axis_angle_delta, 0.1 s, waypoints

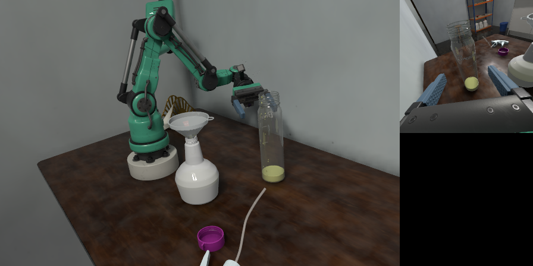R 309 5 159, 36 -87 -34, -92 -38 -1, 76. Camera 357 -845 463, -22 90 -38, 97 19 -13

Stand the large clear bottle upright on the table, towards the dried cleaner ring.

position: 0.0 0.1 0.2; rotation: -0.78 -0.45 -0.42 0.1
